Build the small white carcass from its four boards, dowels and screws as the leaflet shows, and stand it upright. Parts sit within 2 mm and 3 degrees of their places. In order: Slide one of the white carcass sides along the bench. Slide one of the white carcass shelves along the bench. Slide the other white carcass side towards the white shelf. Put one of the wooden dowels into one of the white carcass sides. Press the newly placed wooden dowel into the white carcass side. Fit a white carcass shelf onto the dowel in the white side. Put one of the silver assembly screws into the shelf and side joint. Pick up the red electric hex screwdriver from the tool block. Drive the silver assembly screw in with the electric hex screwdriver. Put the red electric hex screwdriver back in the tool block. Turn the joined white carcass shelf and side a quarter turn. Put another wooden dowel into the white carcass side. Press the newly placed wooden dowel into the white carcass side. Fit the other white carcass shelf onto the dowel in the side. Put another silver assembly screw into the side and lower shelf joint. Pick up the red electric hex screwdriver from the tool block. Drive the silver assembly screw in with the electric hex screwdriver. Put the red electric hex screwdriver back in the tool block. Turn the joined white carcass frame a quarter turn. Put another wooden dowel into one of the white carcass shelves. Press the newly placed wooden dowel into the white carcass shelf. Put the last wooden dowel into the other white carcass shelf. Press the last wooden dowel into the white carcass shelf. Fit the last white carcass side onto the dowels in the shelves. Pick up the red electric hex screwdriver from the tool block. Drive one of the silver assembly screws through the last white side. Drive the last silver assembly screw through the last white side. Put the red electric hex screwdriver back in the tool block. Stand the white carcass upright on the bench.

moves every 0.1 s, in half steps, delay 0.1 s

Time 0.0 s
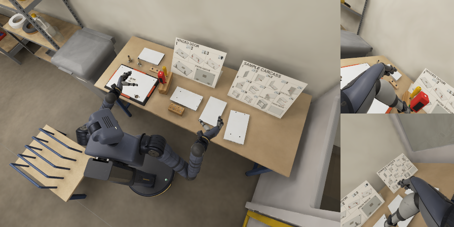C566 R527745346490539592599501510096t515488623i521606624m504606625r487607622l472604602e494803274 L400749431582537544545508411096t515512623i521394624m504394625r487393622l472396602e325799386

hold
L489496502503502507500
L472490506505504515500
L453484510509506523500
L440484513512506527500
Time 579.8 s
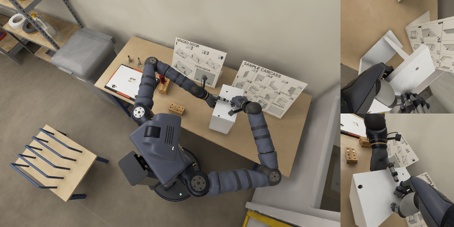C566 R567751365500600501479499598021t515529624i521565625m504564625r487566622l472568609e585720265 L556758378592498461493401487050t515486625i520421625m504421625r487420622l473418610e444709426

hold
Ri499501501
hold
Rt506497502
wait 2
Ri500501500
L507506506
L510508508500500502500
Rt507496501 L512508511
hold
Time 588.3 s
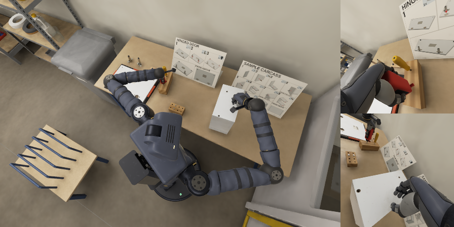C566 R567743365499600500479500598021t515529624i521564626m504564625r487566622l472568609e585716266 L447779450498600499523499403039t515482625i521428626m504427626r488429622l472410609e377718405

Lt503464488i499519494m501510496l500501500
Lt505452478i499528490m501515495l500502501
Ll500503501
Lt505454478i499530489m500518494r500502500
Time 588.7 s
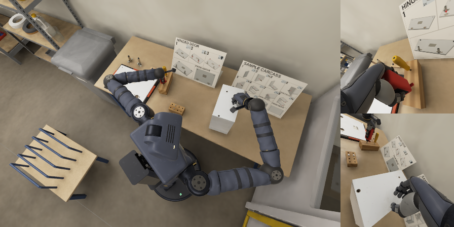C566 R567743365499600500479500598021t515529624i521564626m504564625r487566622l472568609e585716266 L448779450498600499523499403035t516478624i521428625m504427625r488433622l472411609e377718405

Li499531489l500501500
hold
hold
L500490500l500501500
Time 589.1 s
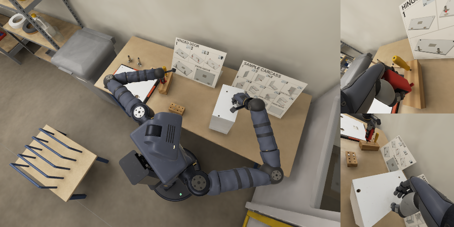C566 R567743365499600500479500598021t515529624i521564626m504564625r487566622l472568609e585716266 L448779450498600499523499403035t516477624i523428626m504427625r488435622l472413610e377718405

L500478500
L502470500
L502466498
L502460498e498506498
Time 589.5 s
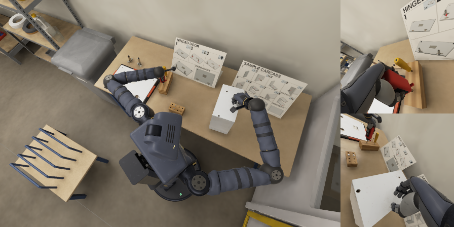C566 R567743365499600500479500598021t515529624i521564626m504564625r487566622l472568609e585716266 L448775450498600499523499403035t516477624i523428626m504427626r488435622l473414610e377718404

L500456500e498508498
L500452500
L500448500
L500446498
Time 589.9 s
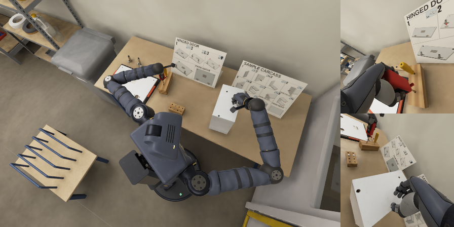C566 R567743365499600500479500598021t515529624i521564626m504564625r487566622l472568609e585716266 L448765450498600499524499403035t516477624i523428626m504427626r488435622l473414610e376719404

L502448498
L502468498
L500488500
hold
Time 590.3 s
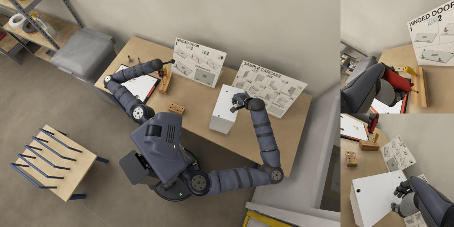C566 R567743365499600500479500598021t515529624i521564626m504564625r487566622l472568609e585716266 L448757450498600499523499403035t516477624i523428626m504427626r488435622l473414610e377718405

hold
L500474498
L500450498
L502440500
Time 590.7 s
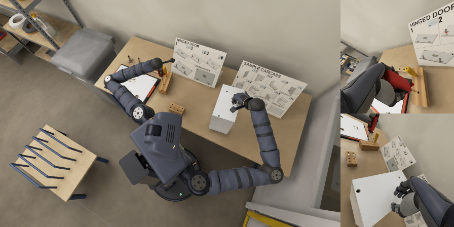C566 R567743365499600500479500598021t515529624i521564626m504564625r487566622l472568609e585716266 L448754450498600499523499403035t516477624i523428626m504427626r488435622l473414610e377718405

L500444500
L500466498
L500488498
hold
